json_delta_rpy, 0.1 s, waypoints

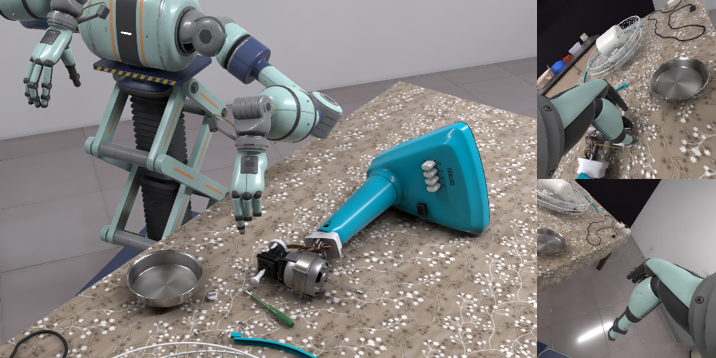R 450 52 283, 0 0 -100, 100 0 0, 96, tips 15 -12 123, 21 106 124, 4 106 125, -13 107 122. L 508 527 119, -1 0 -100, -92 -38 1, 31, tips 15 -15 125, 15 -77 126, 6 -44 75, -10 -40 66. Camera 1455 1002 877, -77 -34 -53, -41 91 1

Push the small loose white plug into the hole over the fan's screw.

{"right": {"position": {"x": 0.2, "y": 0.2, "z": 0.0}, "rotation": {"roll": 0.0, "pitch": -0.1, "yaw": 0.0}}, "left": {"position": {"x": 70.9, "y": -4.9, "z": -12.7}, "rotation": {"roll": 0.1, "pitch": -0.8, "yaw": 20.4}, "grip": 0.14, "thumb": {"thumb_x": -0.1, "thumb_y": -11.8, "thumb_z": -0.5}, "index": {"index_x": 0.0, "index_y": 12.6, "index_z": -0.5}, "middle": {"middle_x": -0.1, "middle_y": 0.3, "middle_z": 0.1}, "ring": {"ring_x": 0.2, "ring_y": -0.1, "ring_z": 0.8}}}
